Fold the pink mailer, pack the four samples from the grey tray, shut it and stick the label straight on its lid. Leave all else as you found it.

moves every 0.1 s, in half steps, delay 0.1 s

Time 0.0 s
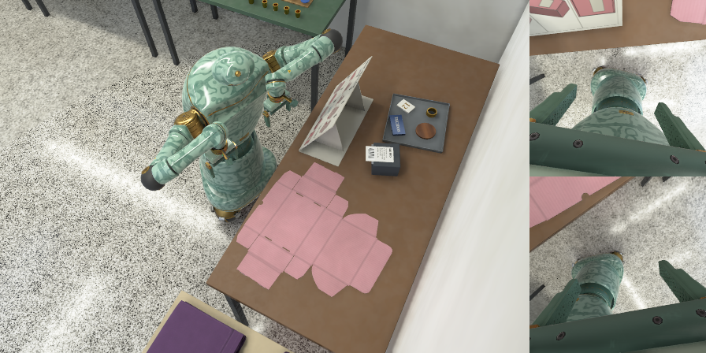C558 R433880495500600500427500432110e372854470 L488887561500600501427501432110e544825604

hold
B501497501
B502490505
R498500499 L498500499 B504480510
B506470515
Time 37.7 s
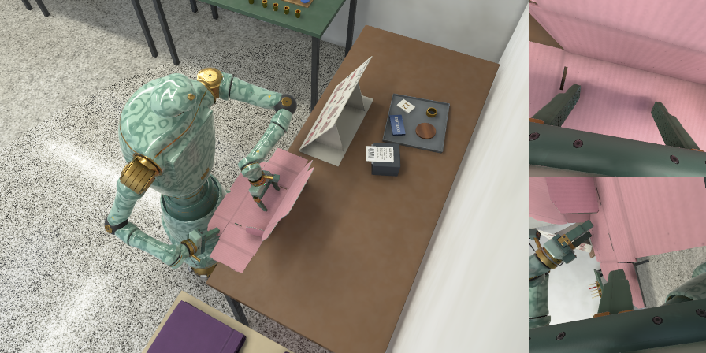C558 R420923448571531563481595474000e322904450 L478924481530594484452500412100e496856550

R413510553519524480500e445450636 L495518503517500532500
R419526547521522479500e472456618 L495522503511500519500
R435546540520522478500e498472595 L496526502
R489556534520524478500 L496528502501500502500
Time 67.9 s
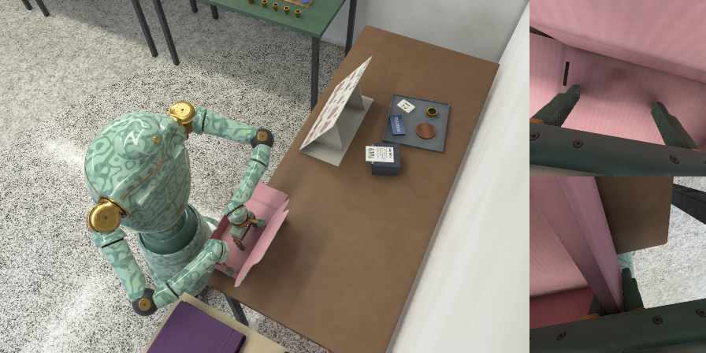C558 R415924412472595516452500412014e372878362 L454924439512599494454501411100e472855508

R500462500 L507464512
R501434502499500498500 L515450526497502502460
R503414501497500495500e519442480 L524460544491504509460
R516416505493500488500e525444488 L531480556485508515460
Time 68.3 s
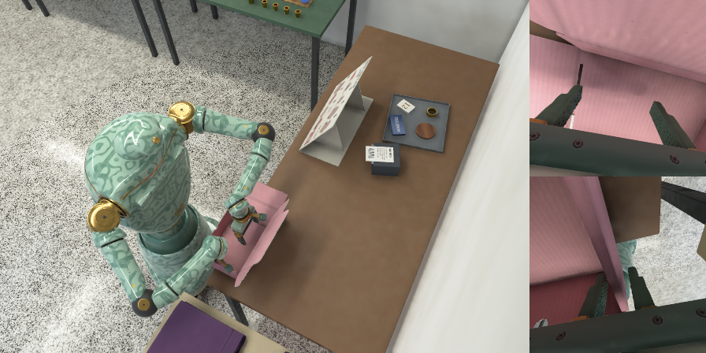C558 R415914412473595516452501412030e374872360 L456917443511599492453498412080e474851512

R549440514489500481500e543460508 L534494561479510521460
R578468525486500478540e559482532 L531500560477512524460
R594490530486500476540 L531502560475512525472
R594510530485500474540 L531500560474512523500
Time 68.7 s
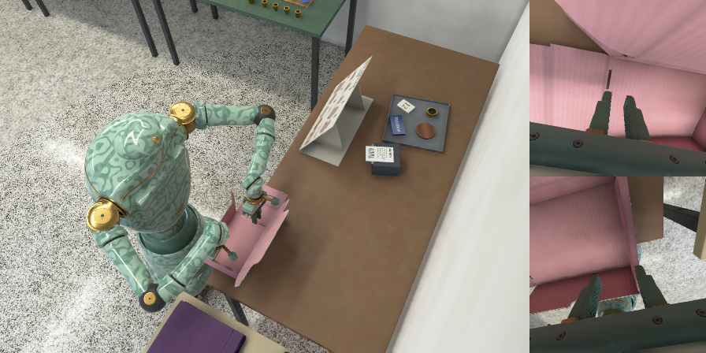C558 R427903416486599508452500412063e382864361 L464916455494597477449478417004e475854536

R583536525484500472530 L532500562474512523500
R564558517484502472500 L536498560475512525500
R535580506487502473500e482584537 L538498557475514525500
R512588500490500478500e463588528 L544498546474514523500
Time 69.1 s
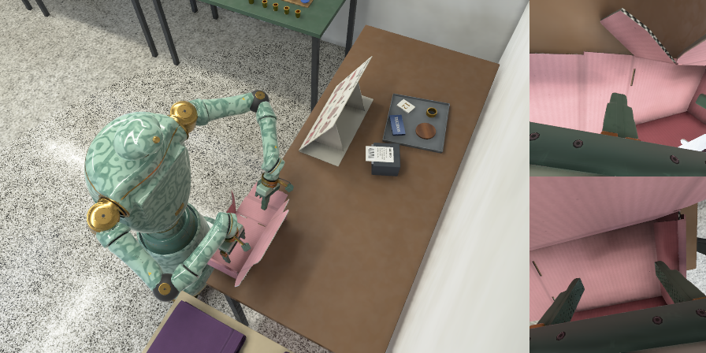C558 R443912420505600497451500413100e391870371 L471916468475589461448453428000e468856557

R500574500e466568521 L552498528474512523500
R498556501497500495500 L562498509474512523500
R497542499 L568500490474514523500
R497530499 L568500478474512523500
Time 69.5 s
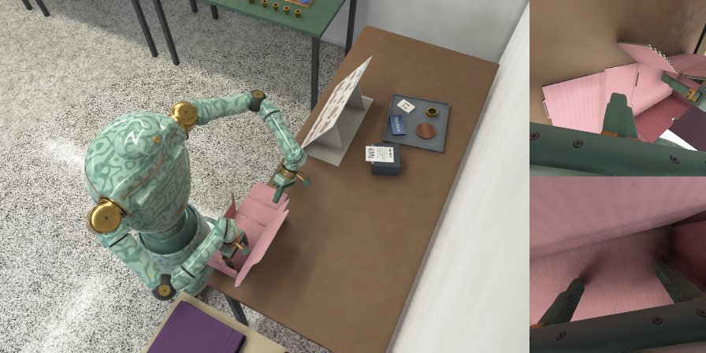C558 R444927420512599493451500413100e384885377 L485916473454571447453430446000e467861557

L567500472474512523500e518542401
L559502465479510521500e515544387
L538506454488506511500e507534398
L521508443e503522411
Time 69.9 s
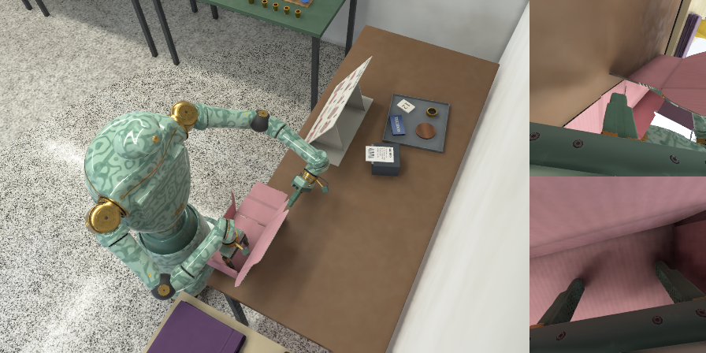C558 R444927420513599493451500413100e384885377 L496916467441556441461417461000e469867541

L516508438e500512413
L506514437e495514421
L477534437e483534452
L452544455e476550502
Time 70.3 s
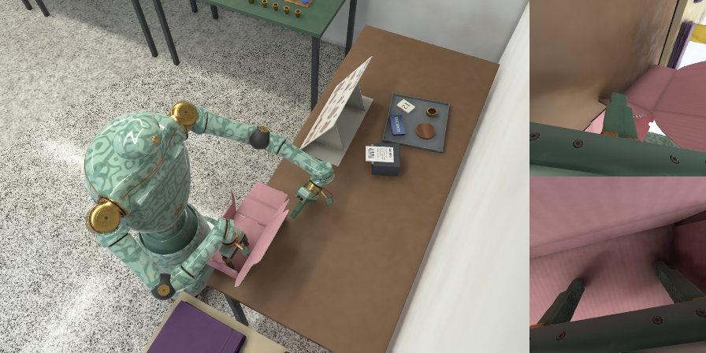C558 R444927420513599493451500413100e384885377 L498919455440555441461416462000e469871522

L453530510503496498500
L457512558505494497500
L451504573504488495500
L439502559504484495500
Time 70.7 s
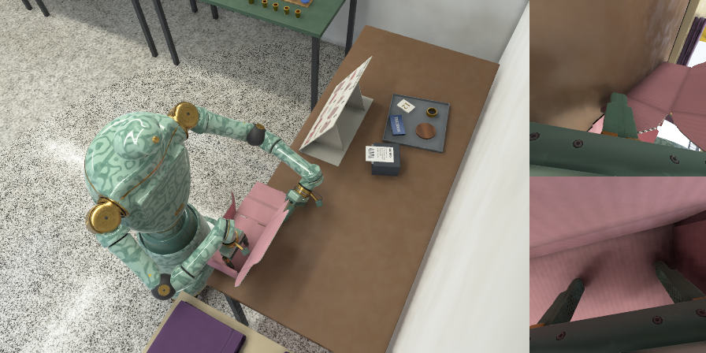C558 R444927420513599493451500413100e384885377 L486925460445558440461418457000e462881540

L426500539505480497500
L419498515506476499500
L417500487508472498500
L423498465509470495500
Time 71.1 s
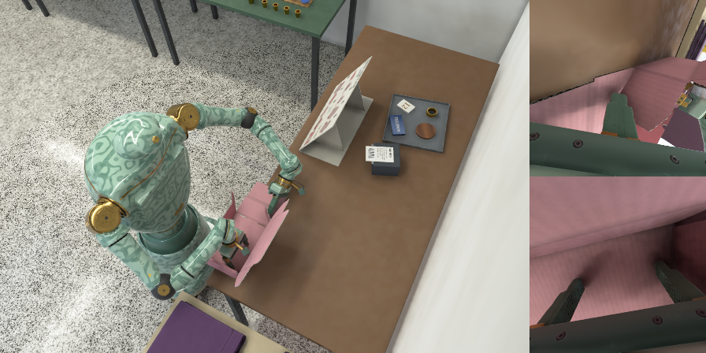C558 R444927420513599493451500413100e384885377 L470925464458562434467422447000e454882560

L440498449510468494500
L456496442511466496500
L476494440510464497500
L490492441508464498500
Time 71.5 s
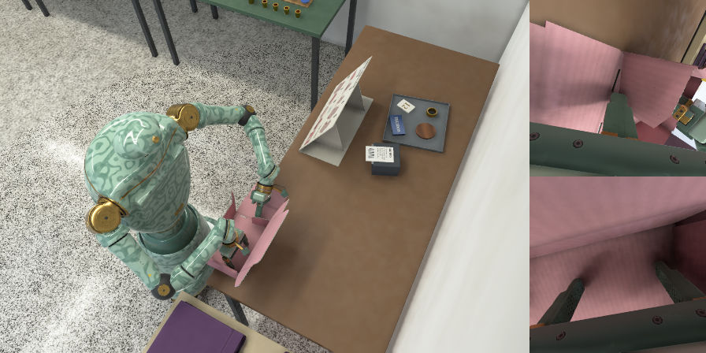C558 R444927420513599493451500413100e384885377 L461924455475568432477427435000e453883561

L502492442506464499500
L508494448506468499500
L509496470503482498500
hold
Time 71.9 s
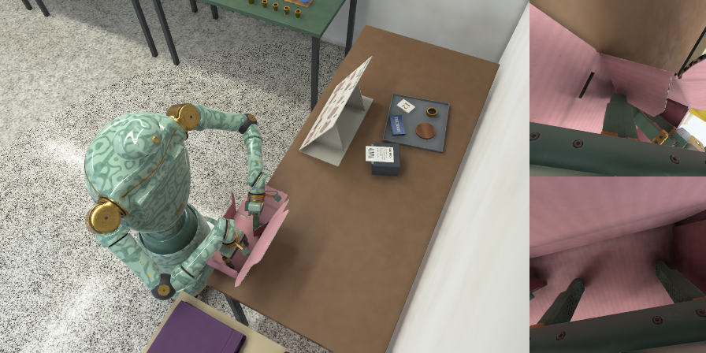C558 R444927420513599493451500413100e384885377 L461923444492572431493431428000e454887553

L502500499
hold
hold
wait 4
L498502505498504501500
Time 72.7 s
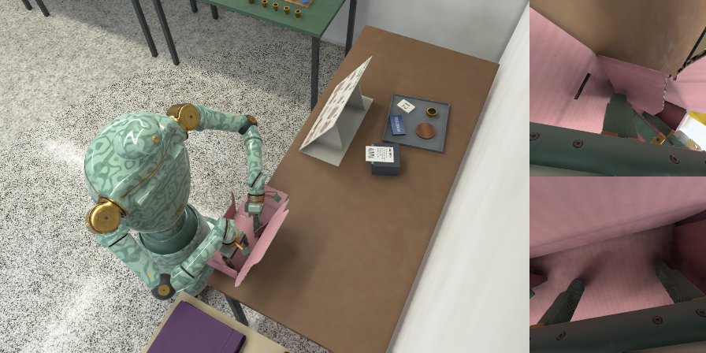C558 R444927420513599493451500413100e384885377 L461923444493572431493431428000e454888552

L492504527496518500500
L490504549494530501500
L499504556492536502500
L512504555491538505500
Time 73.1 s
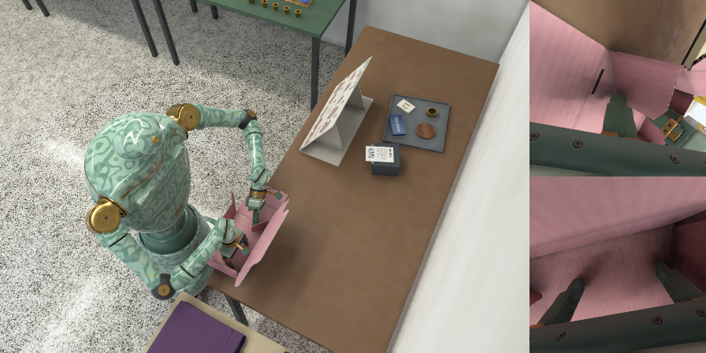C558 R444927420513599493451500413100e384885377 L460924451482570431483429432000e453885557

L528506560490538506500
L536504558487534505500
L524500535490520503500
hold
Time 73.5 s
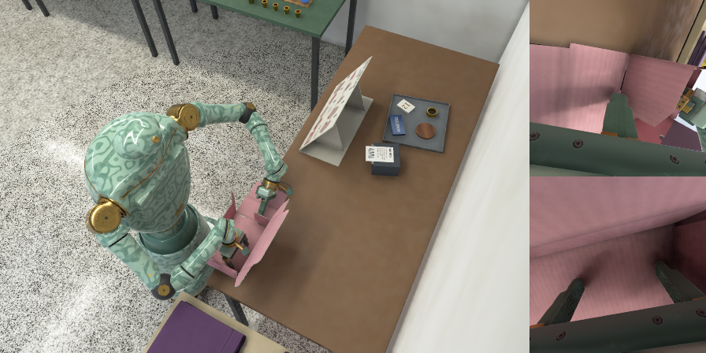C558 R444927420513599493451500413100e384885377 L466925462463563432470423444000e454881563

L500500500
hold
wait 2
L503500498
hold
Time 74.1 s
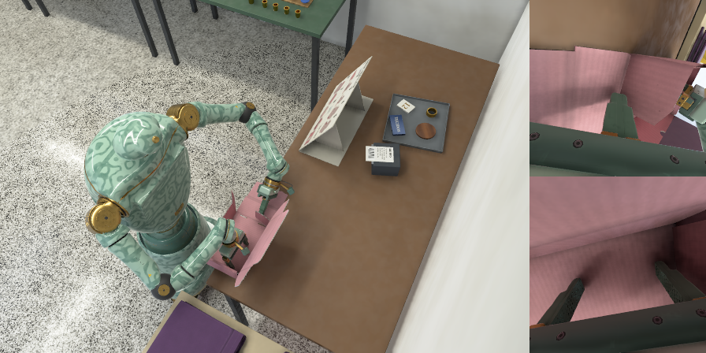C558 R444927420513599493451500413100e384885377 L466924463462563432469422445000e453880563

hold
L501486534493492504500
L498470570485486506500
L491466587481482506500
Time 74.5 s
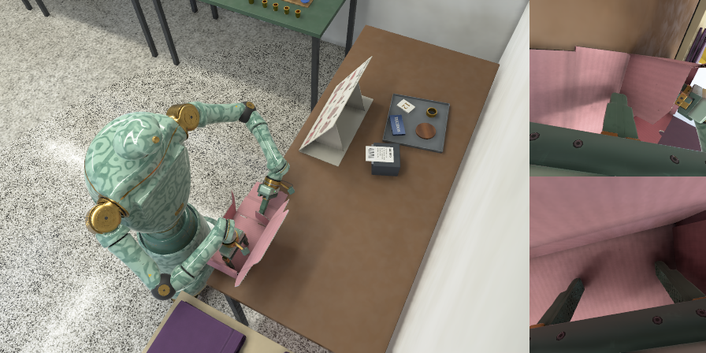C558 R444927420512599493451500413100e384885377 L466923465463561430471421446000e452879566

L484470582481482506500
L466480574482482508500
L451488564482482508500
L451496548485484506500
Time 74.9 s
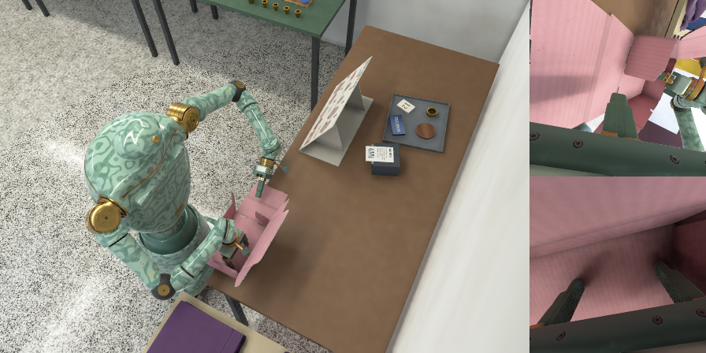C558 R444927420513599493451500413100e384885377 L460917484472548417483412455000e440863589

L457502533489488504500
L459504525489492504500
L458504523489492504500e470484521
L459504525489490504500e450504525
